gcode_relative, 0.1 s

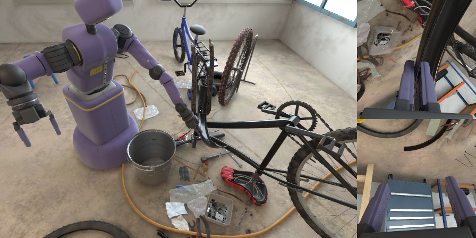R 406 -384 715, 45 -12 -88, 26 97 0, 68. L 584 240 350, 66 15 -73, 53 60 60, 6. Camera 941 -456 1158, -43 59 -68, 79 61 3

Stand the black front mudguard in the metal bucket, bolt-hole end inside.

T2 G91 G1 X1.7 Y1.5 Z5.7 A-0.2 B0.6 C2.0 S3.5
